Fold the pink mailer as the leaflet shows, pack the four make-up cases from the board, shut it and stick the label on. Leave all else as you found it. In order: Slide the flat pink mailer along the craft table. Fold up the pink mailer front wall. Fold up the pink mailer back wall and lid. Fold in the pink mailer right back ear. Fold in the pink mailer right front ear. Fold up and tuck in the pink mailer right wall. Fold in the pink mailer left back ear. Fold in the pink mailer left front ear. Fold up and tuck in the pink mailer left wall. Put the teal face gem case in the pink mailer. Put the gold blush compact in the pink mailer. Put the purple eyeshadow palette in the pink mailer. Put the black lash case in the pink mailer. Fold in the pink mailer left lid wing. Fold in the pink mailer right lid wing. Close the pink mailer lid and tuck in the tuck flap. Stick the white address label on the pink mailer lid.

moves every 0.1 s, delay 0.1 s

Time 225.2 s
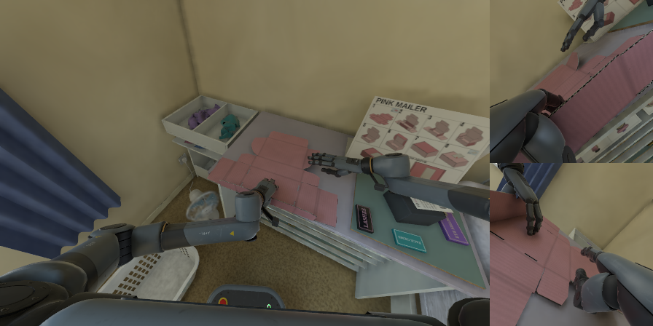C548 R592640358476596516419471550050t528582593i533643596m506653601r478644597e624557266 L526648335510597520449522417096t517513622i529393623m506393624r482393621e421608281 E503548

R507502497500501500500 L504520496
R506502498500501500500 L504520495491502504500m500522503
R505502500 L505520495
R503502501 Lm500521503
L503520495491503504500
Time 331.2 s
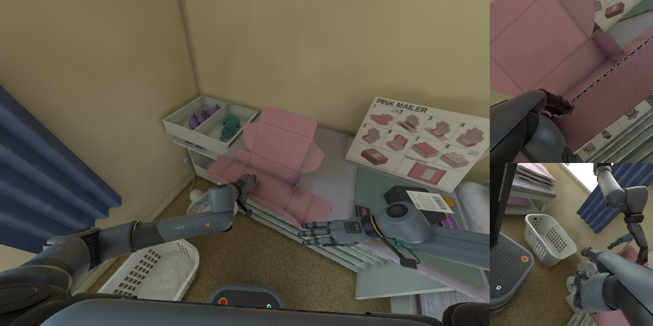C548 R573648292502600500401502514049t528582593i533643597m506653601r478643599e628538240 L506648341510598520449522417096t517513621i529393623m506393625r482393621e406602277 E503548

Lt500499501
Lm500511503
Rr500502498 Lt500499500
Lm500512502
hold
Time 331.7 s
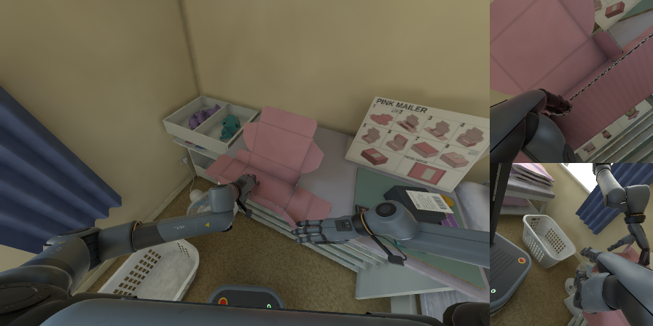C548 R570649294501600501401501513049t528582593i533643597m506653602r478643599e629540242 L506648341510598520449522417096t517512622i529393623m506392624r482393621e406602277 E503548

Lt500501500
Lm500513503
Rr500502497 Lm500513504
L499519498
R504501504 Lm500514504
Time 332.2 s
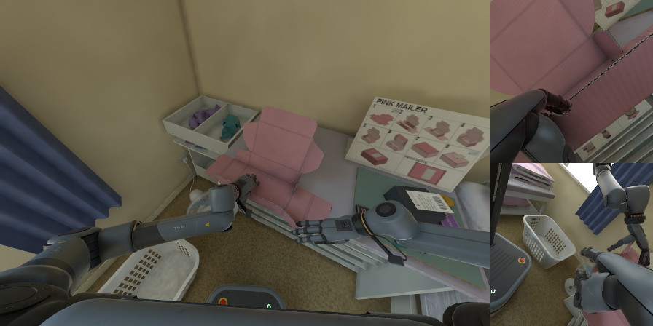C548 R570649294501600501401501513049t528582593i533643597m506653602r478643599e628540242 L506648341509598520449522417096t517513622i529393623m506392623r482393621e406602277 E503548

R513500502 L499519499
R520500500m500500501 Lm500515504
R523500499m500500501r500501500
R517500496m500499500r500500501 Lm500515504
R505500489
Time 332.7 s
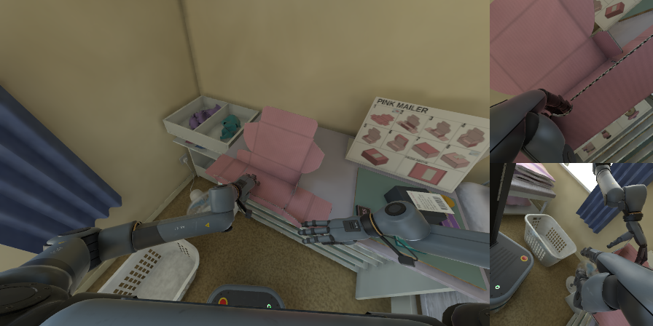C548 R577649293501600500401501514050t528582593i533643597m506653601r478645596e628538239 L506648341510597520448522417096t517513622i529393623m506391624r482393621e406602276 E503548

R497501487 Lm500516504
R497501494
R499501500
hold
Lm500516504
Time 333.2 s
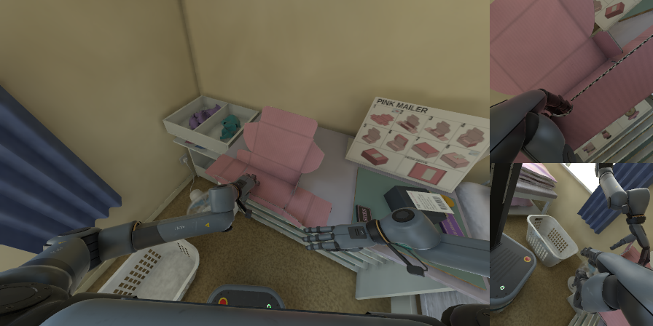C548 R577648288502600500401502514048t528582593i533643597m506650606r478645597e628535236 L506648341510597520448522417096t517513622i529393623m506392624r482393621e406602276 E503548

R499502501 Lm500516504
R495502497
R492502496
R491502498 Lm500517504
R490503502
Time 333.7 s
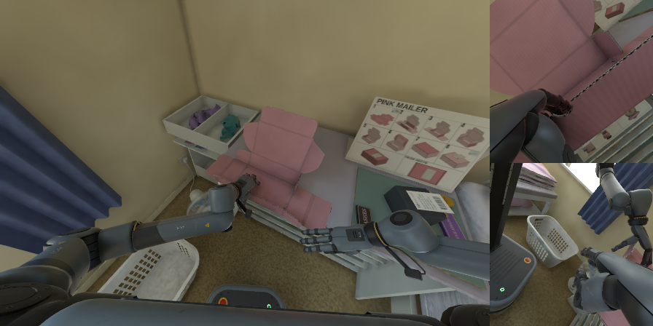C548 R574649287502600500401502514048t528582593i533643597m506650606r478645597e628536236 L506648341510597520449522417096t517513622i529393623m506392624r482393621e406602276 E503548

R490502507
R491501510
R493501512
R495502514
R497502515 Lm500517503
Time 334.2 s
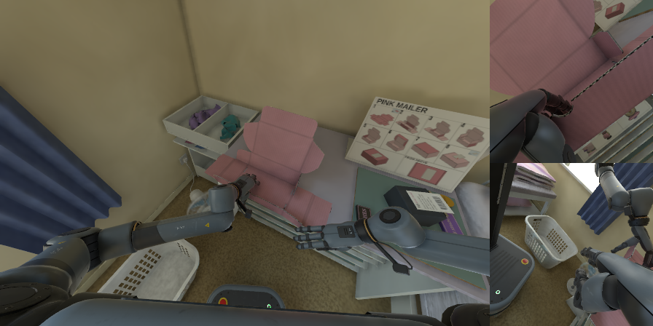C548 R570649290502600500401502514048t528582593i533643597m506650606r478645597e629538239 L506648341510597520449523417096t517513622i529393623m506392625r482393621e406602276 E503548

R501501514
R506501513
R508501512499501500500
R507502513499503500500
R505502515500505500500e499500506
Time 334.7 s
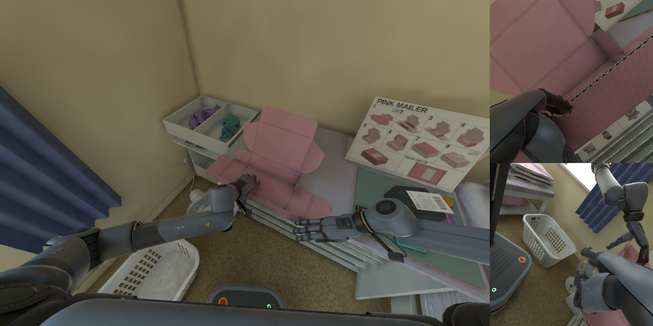C548 R571649296502600499401502515048t528582593i533643597m506650606r478644597e629541242 L506648341510597520448522417096t517513622i529393623m506393625r482393621e406602276 E503548

R502501515500507500500
R500501516500507500500
R498502515499508500500
R497501515499508500500
R499500515500508500500
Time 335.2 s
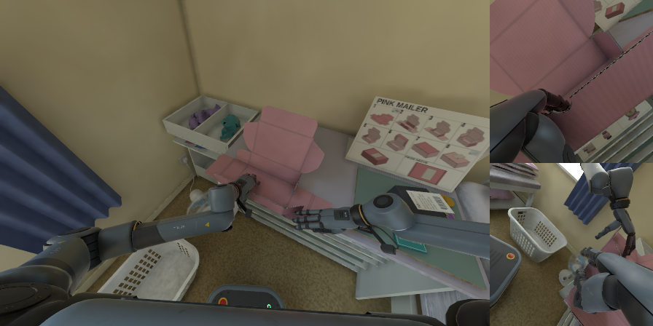C548 R571649303501600499404502527048t528582593i533643597m506650606r478644597e628541245 L506648342510597520449522417096t517513622i529393623m506393625r482393621e406602277 E503548

R500500515500507500500
R500499515500506500500
R499499515500506500500
R498500515500506500500
R497500515500506500500
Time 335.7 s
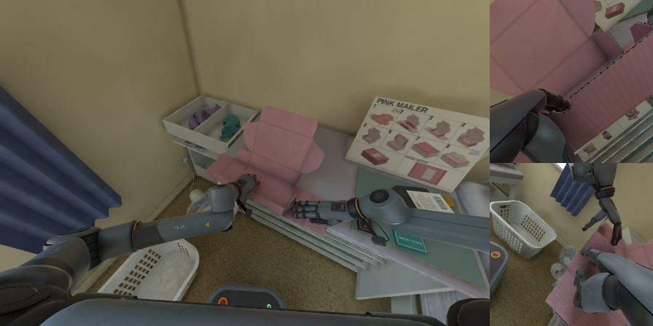C548 R571648309502600499408502539048t528582593i533643597m506650606r478644598e628542247 L506648341510597520448522417096t517513622i529393623m506393625r482393621e406602277 E503548

R496500514500506501500
R496501512499505501500 Lm500516502
hold
R500502504500501500500
hold
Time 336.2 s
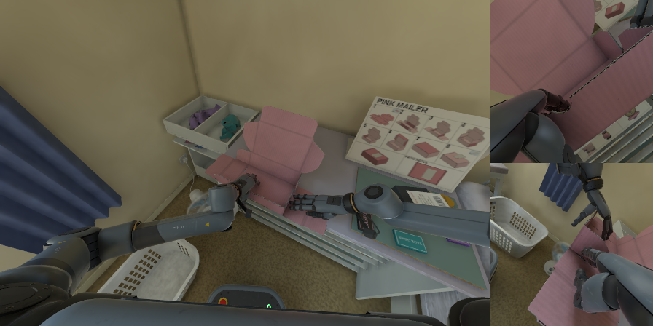C548 R569648314501600499411501546048t528582593i533643597m506649606r478644597e628543250 L506648341510597520448522417096t517513622i529393623m506393624r482393621e406602276 E503548

hold
Lm500517504
hold
R498502504500501500500
R496502507500502500500
R495503509500503499500 Lm500517504
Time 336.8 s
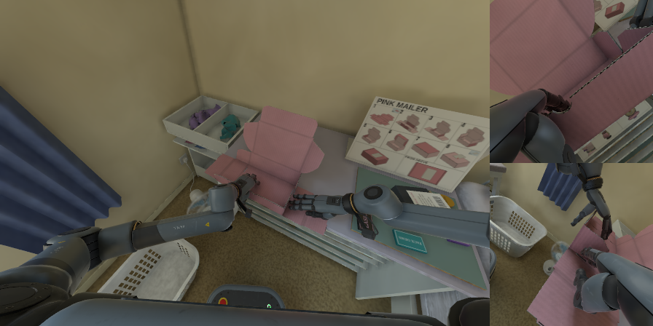C548 R568648315501600499412501547048t528582593i533643597m506649606r478645597e628543250 L506648341510597520448522417096t517513622i529393623m506392624r482393621e406602277 E503548

R496503511499503499500r500499500
R497503511r500498502 Lm500518504
R498504511499502500500r501497503
R498504511m500504495r501496504 Lm500519504
R497504512m500503496r501496505 Lm500520504
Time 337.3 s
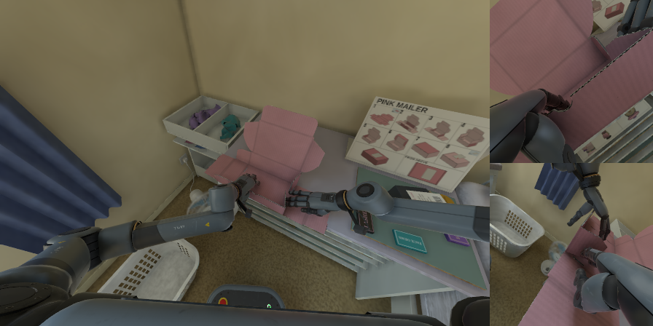C548 R565648318501600500412501548048t528582593i533642597m506650606r478646595e627545254 L507648341510597520448522417096t517513622i529393623m506391624r482393621e406602277 E503548

R497504512i500501498m500503496r501496505
R498504511r501496505
R497504509i500502498r502495505 Lm500521503
R496504508i499502498r502495506
R496504506i499501499r502496505
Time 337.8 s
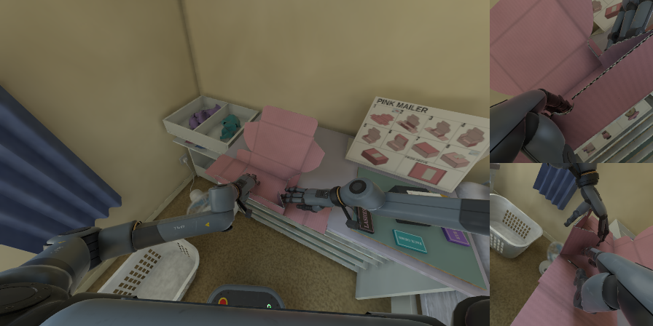C548 R561648322501600500412501548048t528582593i533643596m506650605r478645596e626546258 L507648341510597520448522417096t517513622i529393623m506392625r482393621e406602277 E503548

R495503505i499500500r501497503
R493503503i499500500r501498502 Lm500521503
R492503501i499500500r501500500
R494502501r500503497
hold
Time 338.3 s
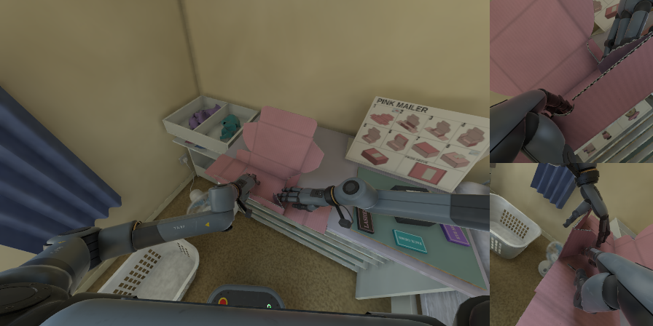C548 R558649322501600499413501549048t528582593i533643596m506650605r478642599e625546262 L507648341510597520448522417096t517513622i529393623m506393625r482393621e406602276 E503548

R500501502
Rt500500499
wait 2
R500501502
Rt500500501
hold
R500501502 Lt500499500
Lm500521502
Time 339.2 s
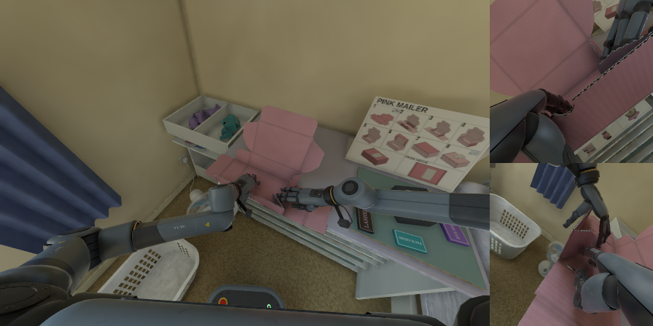C548 R557649322501600499413502549048t528582592i533643596m506650605r478644597e625546262 L507648341510597520448522417096t517513622i529393623m506392625r482393621e406602276 E503548

hold
Lt500501500
Lm500521503
hold
hold
R507501496
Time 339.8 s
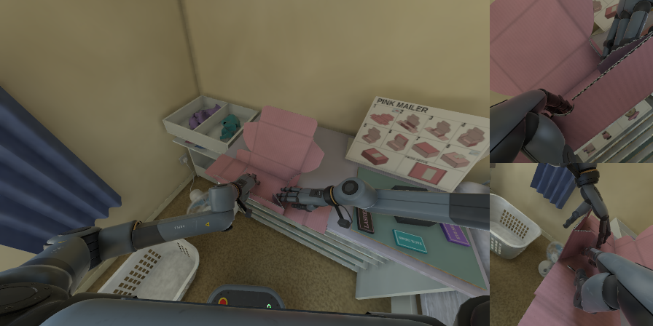C548 R557649322501600499413502549048t528582593i533643596m506650605r478644597e625546262 L507648342510597520448522417096t517513622i529393623m506393624r482393621e406602277 E503548

R518500486501500501500
R525499479501500502500
R527500476501500502500
R521500477501502503500
R514500479502505505500
